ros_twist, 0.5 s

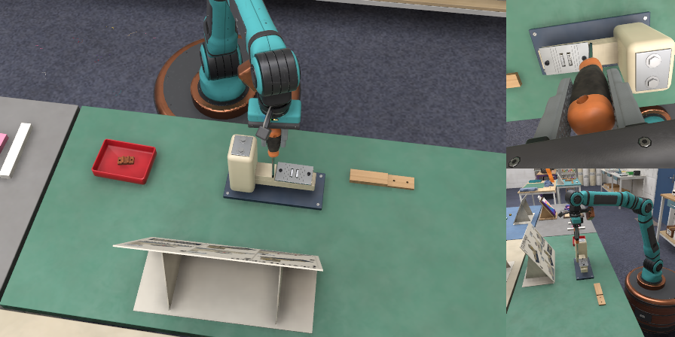R 751 272 246, 1 0 -100, 7 -100 0, 33. Camera 1518 351 1295, -54 -9 -83, -14 99 -2

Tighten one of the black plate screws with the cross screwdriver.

twist: {linear: {x: -0.004, y: 0.002, z: -0.027}, angular: {x: -0.01, y: 0.02, z: 0.00}}
gripper: {position: 0.001}
